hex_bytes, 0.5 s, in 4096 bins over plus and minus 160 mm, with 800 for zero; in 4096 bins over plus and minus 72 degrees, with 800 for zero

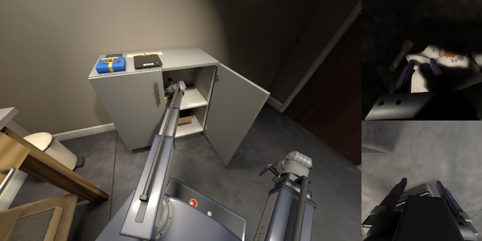R 482 703 235, 0 100 0, 50 0 -87, 80. L -195 582 912, -83 49 26, 48 40 78, 42. Camera 1091, 0 70 71, 100 0 0

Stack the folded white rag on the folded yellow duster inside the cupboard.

8008008008008008000008E874072B84E8BC7CE791
